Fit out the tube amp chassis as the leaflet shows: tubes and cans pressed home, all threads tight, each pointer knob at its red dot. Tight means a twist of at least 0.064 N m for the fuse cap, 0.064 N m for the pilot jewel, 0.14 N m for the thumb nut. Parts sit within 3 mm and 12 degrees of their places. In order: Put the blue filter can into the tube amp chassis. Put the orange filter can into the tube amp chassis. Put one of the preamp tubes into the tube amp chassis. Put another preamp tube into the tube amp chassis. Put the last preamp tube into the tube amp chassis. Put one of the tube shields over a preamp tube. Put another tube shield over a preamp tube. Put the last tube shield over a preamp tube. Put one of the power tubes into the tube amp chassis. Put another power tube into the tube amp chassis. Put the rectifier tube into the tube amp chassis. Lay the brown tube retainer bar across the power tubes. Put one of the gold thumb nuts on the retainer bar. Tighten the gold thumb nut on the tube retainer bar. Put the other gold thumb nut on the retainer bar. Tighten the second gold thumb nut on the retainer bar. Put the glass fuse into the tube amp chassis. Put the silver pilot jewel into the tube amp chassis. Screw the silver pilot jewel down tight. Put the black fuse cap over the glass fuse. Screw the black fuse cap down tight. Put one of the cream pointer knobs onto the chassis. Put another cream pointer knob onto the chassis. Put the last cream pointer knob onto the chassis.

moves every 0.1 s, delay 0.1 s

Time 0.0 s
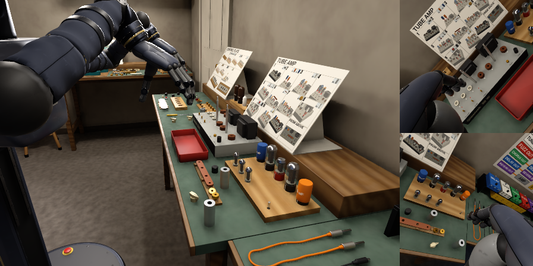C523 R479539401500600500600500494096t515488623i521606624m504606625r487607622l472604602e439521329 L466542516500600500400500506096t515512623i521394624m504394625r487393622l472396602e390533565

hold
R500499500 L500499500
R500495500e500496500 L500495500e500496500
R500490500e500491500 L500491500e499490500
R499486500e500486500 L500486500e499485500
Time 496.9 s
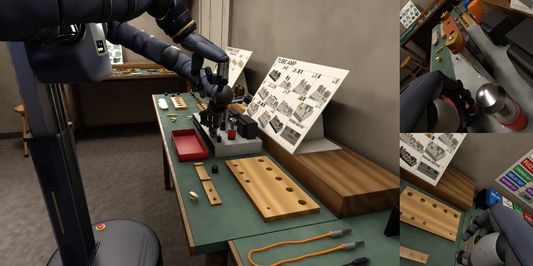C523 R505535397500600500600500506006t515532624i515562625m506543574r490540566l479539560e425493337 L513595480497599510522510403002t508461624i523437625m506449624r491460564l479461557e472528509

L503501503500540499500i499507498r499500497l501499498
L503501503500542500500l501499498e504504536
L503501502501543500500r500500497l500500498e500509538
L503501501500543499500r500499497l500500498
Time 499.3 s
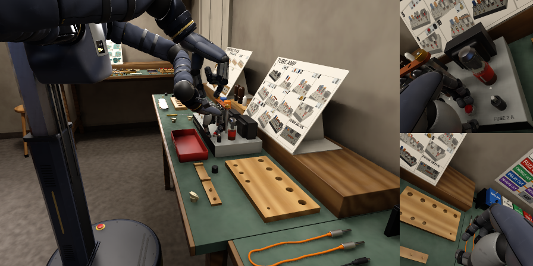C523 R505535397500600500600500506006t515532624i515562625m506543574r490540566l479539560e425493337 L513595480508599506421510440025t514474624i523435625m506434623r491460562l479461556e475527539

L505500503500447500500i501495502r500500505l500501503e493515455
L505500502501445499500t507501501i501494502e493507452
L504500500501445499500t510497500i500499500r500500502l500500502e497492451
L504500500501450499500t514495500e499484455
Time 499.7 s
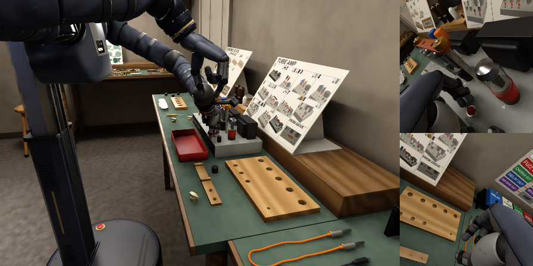C523 R505535397500600500600500506006t515532624i515562625m506543574r490540566l479539560e425493337 L513596481501600510483510402034t503480624i524430626m506431625r490460566l479462558e472532522

L506499500501469499500t516494500e499488472
L507498501500488498500t518492502i500506500m500504501e500494490
L508498503t516495502m500504500
Lt516495502i500506500m500505500
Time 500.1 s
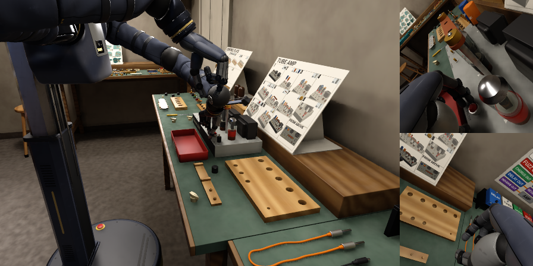C523 R505535397500600500600500506006t515532624i515562625m506543574r490540566l479539560e425493337 L512596480497599510518510402025t499474623i524434626m506433626r490460566l479461559e472529510

Lt516493502i500506500m500506500
Lt516492502i500501500
Lt516491501m500505500
Lt516489501m500506500
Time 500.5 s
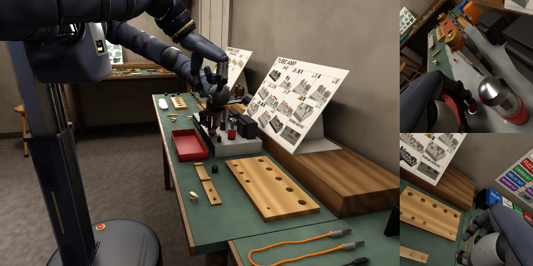C523 R505535397500600500600500506006t515532624i515562625m506543574r490540566l479539560e425493337 L512596480497599510518510402020t499473623i524436626m506439626r490460566l479461559e472529510

Lt516488501m500506500
Lm500505500
Lt517487501m500506500
Lt517485500
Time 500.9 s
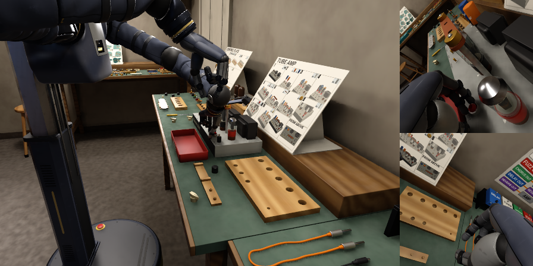C523 R505535397500600500600500506006t515532624i515562625m506543574r490540566l479539560e425493337 L512596479497600509518510402016t498471624i524435626m506446626r490460566l479461559e472529510

Lt517483498i499507498m500503498r500500499
L507500505501501499500t518475494i498512497m500505496r500500497l500500498
L507500505501511499500t519467489i498516495m499508494l501500497
L506500504500521499500t516471489i498516495m499508495r500500497
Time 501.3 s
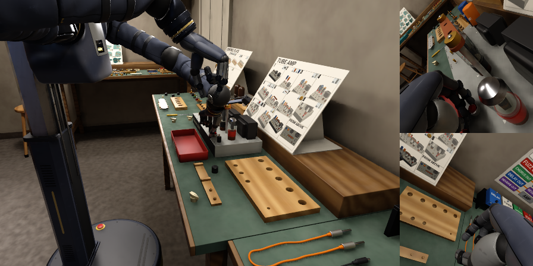C523 R505535397500600500600500506006t515532624i515562625m506543574r490540566l479539560e425493337 L513595480497599510516510402000t507459623i524438626m506451623r490460564l479461558e472528510

L505500503500525498500i498515494r500500497l501499497
L505500503500526499500i497514495r500500497
L505500501500527499500r500500497l500500498e504499523
L505500500500527499500t510476489m500509495r500500497l500500498e502503523
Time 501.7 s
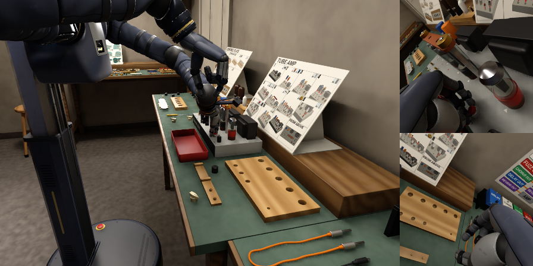C523 R505535397500600500600500506006t515532624i515562625m506543574r490540566l479539560e425493337 L512596481501599510480510403000t508458623i523440625m505450624r490460561l479460555e474528519

L505500500500527499500l500500498e501501525
L505500500500528499500r500499497l500499498e503495523
L505500499500528499500e504490523
L505500498499528500500t509475489i499514495l500499499e504489524
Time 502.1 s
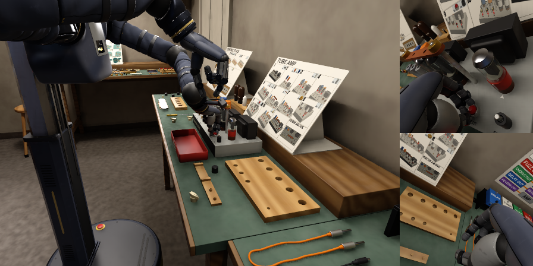C523 R505534397500600500600500506006t515532624i515562625m506543574r490540566l479539560e425493337 L512596481506599509444511418000t508457622i523439625m506451623r490459558l479460552e475528529

L505499497499527500500r499499499l500499499e502491524
L504499496499525500500t509478490e501493522
L502499495499516499500t508488495i499506497m499503497r500500501l500500501
L502499494499507499500t507506500i500496500m500491500r500501504l500501503
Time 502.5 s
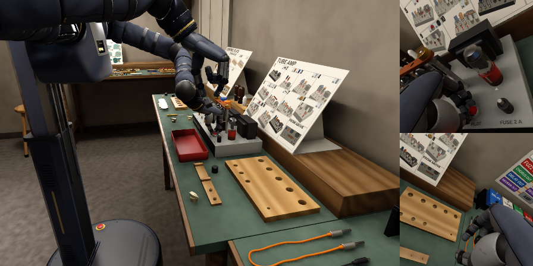C523 R505535398500600500600500506006t515532624i515562625m506543574r490540566l479539560e425493337 L513596482508599507419510443000t509457623i524441625m507448624r490458557l478459551e476525539

Lt506517502i500491501m500485501r500501508l501502507
Lt507519502i500491501
Lt509518502m500490501
Lt507513501r500500502l500500502
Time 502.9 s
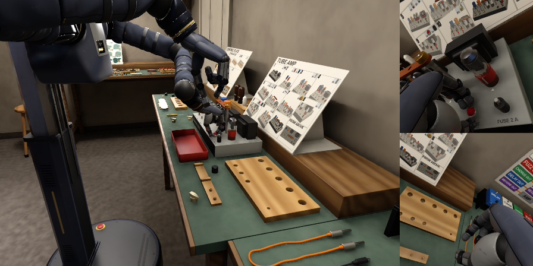C523 R505535397500600500600500506006t515532624i515562625m506543574r490540566l479539560e425493337 L514595481509599506417511445023t513471624i524432626m507434625r490459564l479461558e476524540

Lr500500502
Lt503507501
Lt501505501
hold
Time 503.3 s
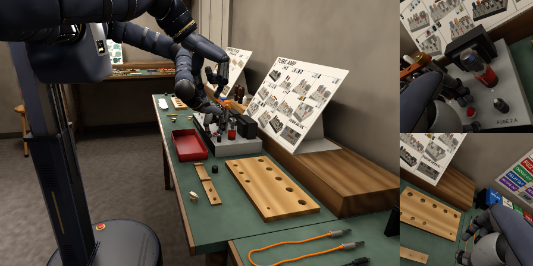C523 R505535397500600500600500506006t515532624i515562625m506543574r490540566l479539560e425493337 L514595481509599505417510445032t518478624i524431626m507431625r490459566l479461559e476524540

Lt499503501
hold
L499502500500495500500t499502501
L500503500500476500500t498502501
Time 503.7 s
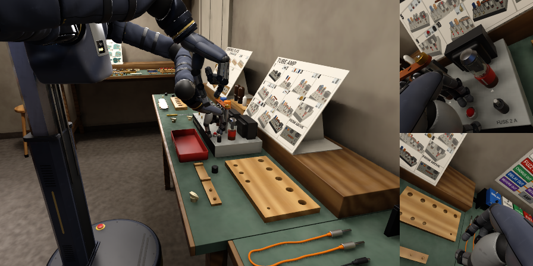C523 R505535397500600500600500506006t515532624i515562625m506543574r490540566l479539560e425493337 L514595481509599505417510445032t517478624i524431626m507431625r490459566l479461559e476524540

L500503499501457500500t498501501
L500504498501447501500e492519451
L500504498501446501500t502499500e492511450
L501504500501446500500t504500500e494499451
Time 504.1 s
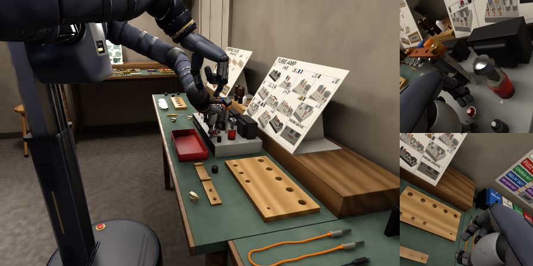C523 R505535397500600500600500506006t515532624i515562625m506543574r490540566l479539560e425493337 L513595480503600509465510407031t512477625i524431626m507431625r490459566l479461559e474530527

L501504501501451500500t505500500e496490456
L501503502501469500500e498492472
L501503501t505496501i500506500m500505500
Lt503496501
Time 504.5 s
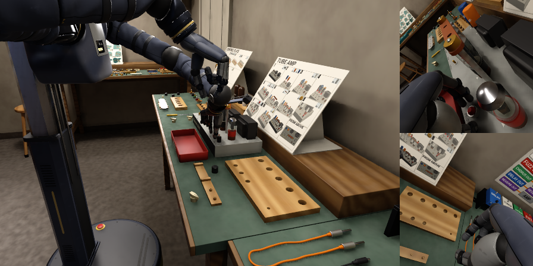C523 R505535397500600500600500506006t515532624i515562625m506543574r490540566l479539560e425493337 L513595480497599510519510402029t512475624i524431626m507431625r490459566l479461559e473528510

Lt503495500i500507499m500505500
Lt502494500i500507500m500505500
Lt502493500i500506500m500505500
Li500500499m500505500
